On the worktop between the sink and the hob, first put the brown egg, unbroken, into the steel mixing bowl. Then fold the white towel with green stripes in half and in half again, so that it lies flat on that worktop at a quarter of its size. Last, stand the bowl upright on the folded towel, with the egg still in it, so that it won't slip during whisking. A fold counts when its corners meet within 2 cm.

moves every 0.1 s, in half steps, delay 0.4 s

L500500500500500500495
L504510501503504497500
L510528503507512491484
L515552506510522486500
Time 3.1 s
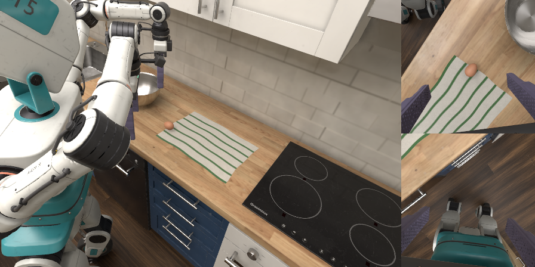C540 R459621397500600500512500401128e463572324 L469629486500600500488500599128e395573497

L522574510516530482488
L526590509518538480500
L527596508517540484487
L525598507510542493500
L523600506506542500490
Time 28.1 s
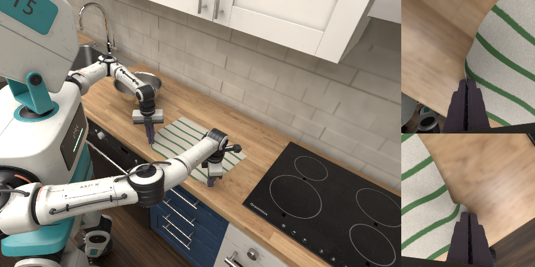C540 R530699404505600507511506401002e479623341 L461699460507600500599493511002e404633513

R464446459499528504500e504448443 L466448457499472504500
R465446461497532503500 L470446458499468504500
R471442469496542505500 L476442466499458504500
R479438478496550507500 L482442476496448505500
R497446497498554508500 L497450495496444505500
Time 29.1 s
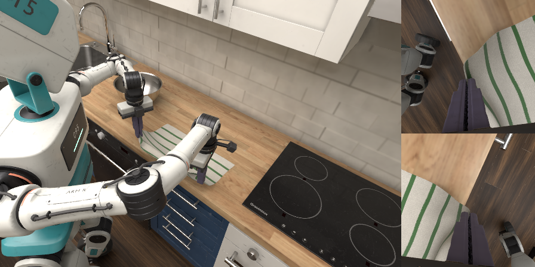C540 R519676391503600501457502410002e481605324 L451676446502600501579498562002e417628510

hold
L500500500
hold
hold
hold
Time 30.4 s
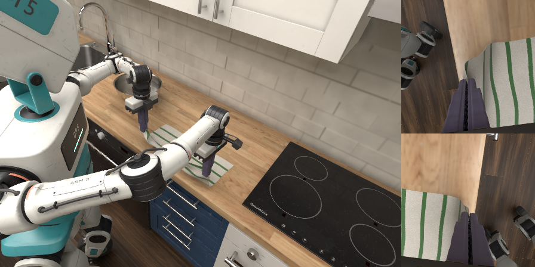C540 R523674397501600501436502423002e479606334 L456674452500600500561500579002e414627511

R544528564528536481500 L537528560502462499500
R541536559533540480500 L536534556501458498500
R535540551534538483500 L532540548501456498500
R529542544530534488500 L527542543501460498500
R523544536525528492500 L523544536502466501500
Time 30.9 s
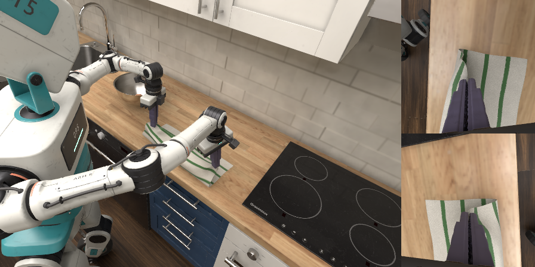C540 R535678413518597515420524444002e478610342 L465678468499600499536501593002e408628513

R519542528517524499500 L519542528500472500500
R519536522512518501500 L517536521501478498500
R514530516508512502500 L512530516501484498500
R506518508504508501500 L508516508
L503506503500496500500
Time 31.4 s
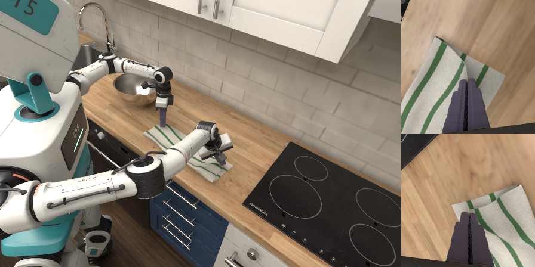C540 R544689426538587530412545482002e479617343 L473689480499600500500500600002e406630513

R502502501
hold
hold
hold
hold
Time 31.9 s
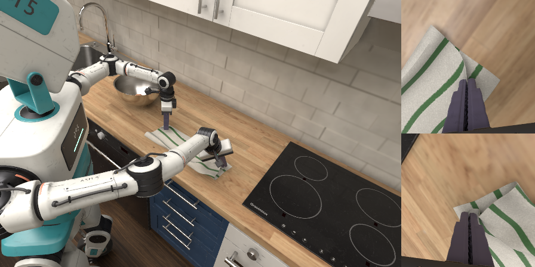C540 R546696430540586532410544495002e477623348 L476696484500600500487500599002e406632513

R495482495498496499500 L495486495500504500500
R493466490496494501500 L491474489500508500500
R488452484494492500500 L486464482500510500500e499482502
R481448480491488502500 L483458479500512500500e495484503
R475448472489486503500 L480458474500514500500
R470456465489486503500 L475464470499516502500
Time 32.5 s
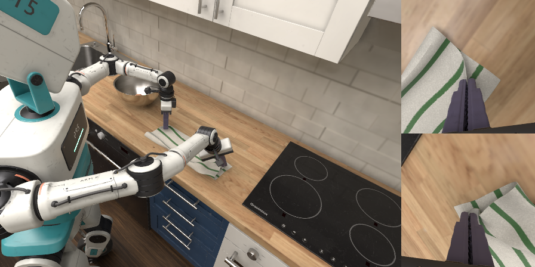C540 R546693429540586532411545492002e477622347 L475694483500600500489500599002e406631513

R466466459486486504500 L472468465499516502500
R463476454486486506500 L472474465500516500500
R461490454486484506500 L470484465500518500500
R463500454486484506500e501476467 L470492465499518502500
R468508460486488506500 L476498468499514502500
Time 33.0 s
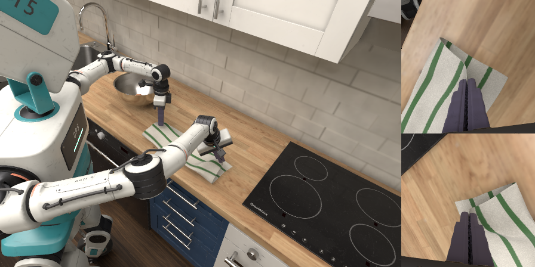C540 R540680422535589528412542478002e479611339 L470683476500600500502500600002e405628514

R475510470490490506500 L484502477499510502500
R484508483495494505500 L491502487500506500500
hold
R500500500
hold
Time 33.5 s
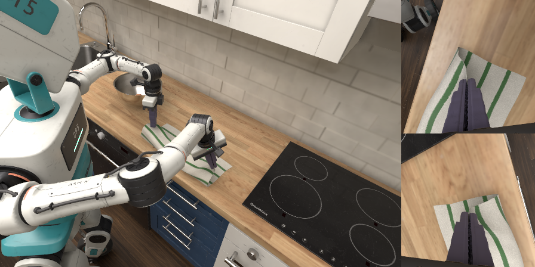C540 R530679410528594520414534462002e480604329 L462680467500600500516500599002e405627514

hold
hold
hold
hold
R511508513504508499500 L510508515500496500500
R523516529508516500500 L522514531500492500500
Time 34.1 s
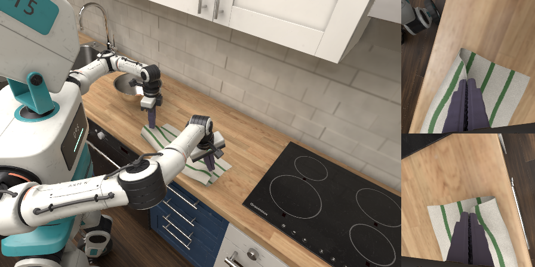C540 R529680409526595520414532460002e480604328 L462680466500600500518500598002e405627514

R532524540510522501500 L530522542500486500500
R537526546513524499500 L535526545500484500500
R537530546516524496500 L535530547500482500500
R536532543516522496500 L533532545501482498500
R533532538514516496500 L530532540501482498500
R528532535512514495500 L526532534501484498500
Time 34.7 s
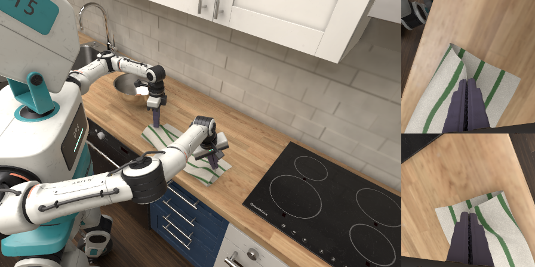C540 R534683415528593522410534473002e480608334 L467684473500600500510500600002e405628514

R523530529509512496500 L521530529501488498500
R516524523507508498500 L517526521500492500500
R511512511505504497500 L509516511
R503506503 L503504503502498499500
hold
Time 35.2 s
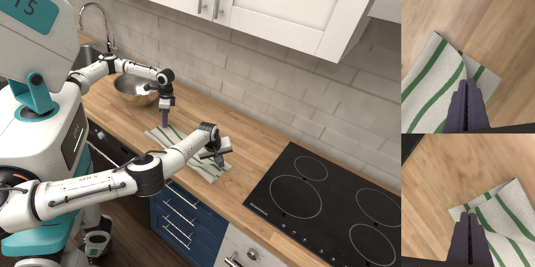C540 R543692426535590528408538494002e478618345 L475692484500600499494501600002e406630513

hold
hold
hold
hold
hold
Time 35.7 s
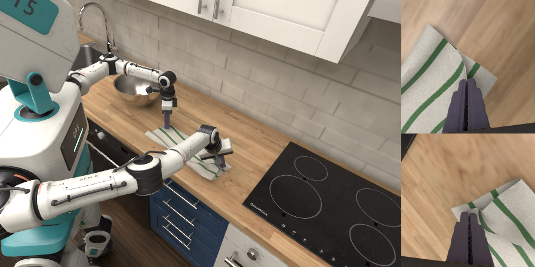C540 R544695428537588529408539497002e477622348 L477695486500600500491500600002e406631513

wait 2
R503500497 L503502503
R504500495 L505504505
R504500495 L504504507
R503500497500500500514 L503502505500500500514
hold
R500500500
hold
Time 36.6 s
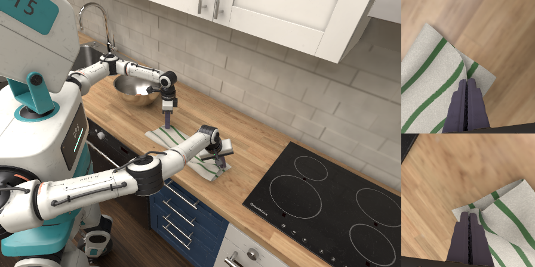C540 R545695428537588529408539497002e477621348 L477696487500600500491500600002e407631513

R502498501500500500517 L499500502500500500516
R510494501503500497500 L500500508
R516490500506500493519 L498500516500500500517
R521486498506500493500 L497498520
R525484501507500491512 L498496520500500500518
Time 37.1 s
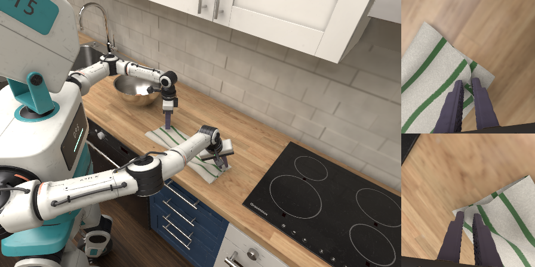C540 R545695427537588529408539497027e477622348 L478696487500600500491500600027e407632513

R535482501510500486500 L500490523500502500500
R539476501513500483500 L499476525500508500503
R527456499512500487500 L502452523500522500500
R505436497506498493500 L503436518500538500503
R480430476494490498500 L498450499500560500500
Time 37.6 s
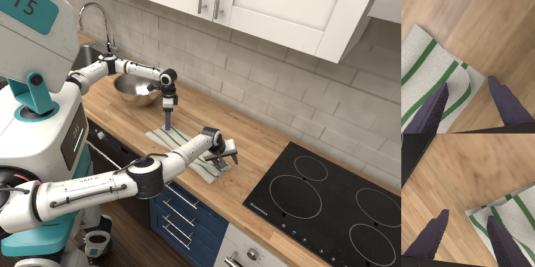C540 R551691428543584534411546499064e478621346 L477695492500600500491500600067e405631513

R458438451485482500500 L493474481500576500500
R443454424479472500500 L492488477502576501500e502492501
R433470404475464499500 L491494479502566501504
R429478397473462499500 L491496479500560500500
R429480397471462498500e483456404 L493498481499560502500
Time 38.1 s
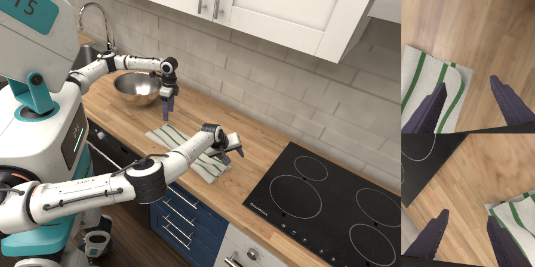C540 R552677424548579539415553497064e480613337 L477683495500600499528500596073e405629514

R429480397471462498500e477460411 L493498481499560502500
R432480396471460498500e473468411 L495498482500560500503
R432480394471460500500e468474414 L496498484500560500500
R430478393473462501500e463478417 L497500489500560500500
R430478395473462499500 L496502491500560500500
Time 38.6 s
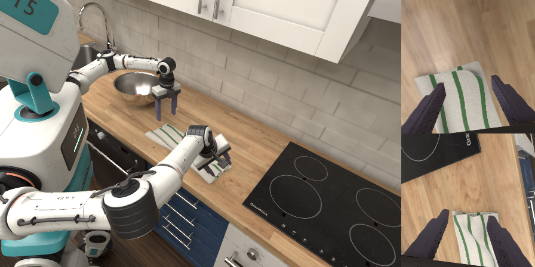C540 R534668398539586533424550458064e479599310 L475682490500600500579500561077e405628514

R432480396471462498500 L498502491500560500503
R432480394471462498500 L500502494500560500500
R432478394471462500500 L499502496500560500500
R432476394471462500500e444496432 L500502494500558500500
R434478394471462498500e439502435 L501502496500554500500
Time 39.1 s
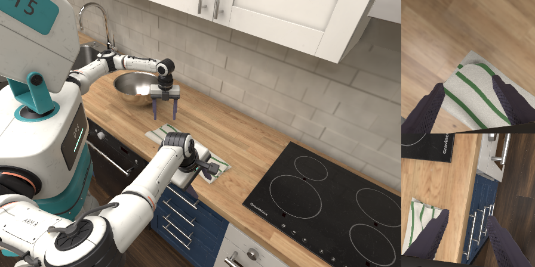C540 R516662370531592524448538424064e469592286 L474682486500600500600500508083e405628514

R438480402473464499500e442510440 L501504496500548500500
R446482412475468499500e448516448 L501502496500540500500
R459486432481476501500e460514464 L501502496500532500500
R473492455487484501500 L501502498500524500500
R486496477491492502500 L500500500500514500500
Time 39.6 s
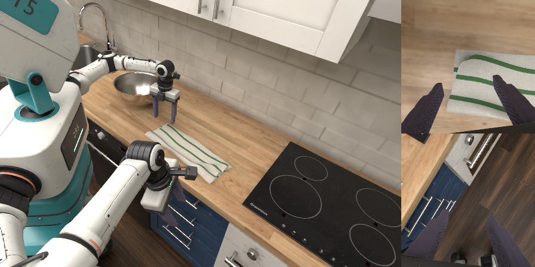C540 R498656342528595511480517404064e454591266 L474682485500600500590500455083e406628513

L500500500
hold
hold
L500518500499500498503
L502538501497498497500
